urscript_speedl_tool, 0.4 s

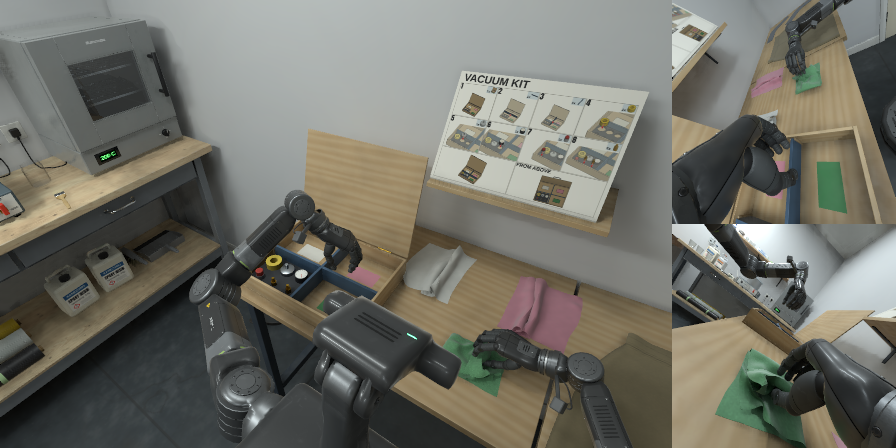R 329 869 551, -49 79 35, -64 -61 47, 21, tips 15 29 124, 21 65 125, 4 65 125, -13 66 121, -27 68 109. L -23 720 751, -1 100 -1, -99 0 14, 31, tips 15 -23 124, 21 -70 125, 4 -70 126, -13 -71 122, -27 -72 109. Base. Camera 903, -3 60 80, 100 6 0

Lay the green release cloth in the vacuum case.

speedl(in_tool([-0.002, 0.009, -0.012, 0.47, 0.00, 0.00]), a=5) # right
rq_move(200) # right
set_thumb([0.000, 0.000, 0.000]) # right
set_index([0.000, 0.000, 0.000]) # right
set_middle([0.000, 0.000, 0.000]) # right
set_ring([0.000, 0.000, 0.000]) # right
set_little([0.000, 0.000, 0.000]) # right
speedl(in_tool([0.001, -0.001, 0.000, 0.00, 0.00, 0.00]), a=5) # left
rq_move(171) # left
set_thumb([0.000, 0.000, 0.000]) # left
set_index([0.000, 0.000, 0.000]) # left
set_middle([0.000, 0.000, 0.000]) # left
set_ring([0.000, 0.000, 0.000]) # left
set_little([0.000, 0.000, 0.000]) # left
set_base([0.000, 0.000, 0.000])
